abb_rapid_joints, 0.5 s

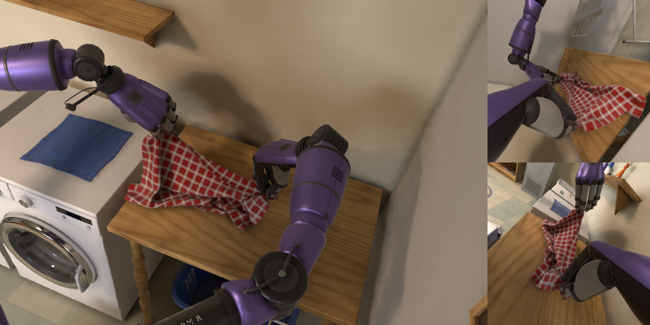R joints 96 46 -83 50 120 -81 -70, 921 -538 142, 2 -1 -100, 30 95 0, 0, tips 26 68 218, 37 93 220, 7 91 219, -22 88 213, -48 91 191. L joints 105 10 -89 70 101 -53 -51, 917 -115 242, 50 -1 -87, 15 98 8, 0, tips 26 -67 219, 36 -91 221, 6 -90 220, -22 -88 212, -48 -92 191. Torso joints 381. Camera -43 -713 1222, 68 19 -70, 36 -93 9
T_ROB_R: MoveAbsJ [95.9,45.7,-83.4,50.2,119.8,-80.7,-69.9], vmax, fine, tool0;
T_ROB_R: g_MoveTo 0.0;
T_ROB_R: Set_thumb [26.5,67.9,217.9];
T_ROB_R: Set_index [37.5,92.9,219.8];
T_ROB_R: Set_middle [7.4,90.7,219.0];
T_ROB_R: Set_ring [-21.9,88.1,213.0];
T_ROB_R: Set_little [-47.7,91.3,191.1];
T_ROB_L: MoveAbsJ [105.1,10.4,-89.3,69.6,100.7,-53.4,-51.2], vmax, fine, tool0;
T_ROB_L: g_MoveTo 0.0;
T_ROB_L: Set_thumb [26.2,-66.6,218.6];
T_ROB_L: Set_index [36.2,-90.7,220.6];
T_ROB_L: Set_middle [6.2,-90.1,219.6];
T_ROB_L: Set_ring [-22.4,-88.1,212.4];
T_ROB_L: Set_little [-47.6,-91.8,191.5];
Set_torso [380.9];

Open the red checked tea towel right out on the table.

T_ROB_R: MoveAbsJ [99.2,55.4,-79.3,62.0,119.0,-77.7,-74.9], vmax, fine, tool0;
T_ROB_R: Set_thumb [29.1,94.5,208.3];
T_ROB_R: Set_index [35.8,77.7,213.9];
T_ROB_R: Set_middle [7.8,84.4,215.8];
T_ROB_L: MoveAbsJ [108.2,9.3,-88.7,71.0,99.3,-54.3,-47.5], vmax, fine, tool0;
T_ROB_L: Set_thumb [29.3,-95.4,208.7];
T_ROB_L: Set_index [34.8,-73.4,214.5];
T_ROB_L: Set_middle [7.0,-82.8,216.2];
T_ROB_L: Set_ring [-22.4,-88.4,212.8];
Set_torso [382.8];
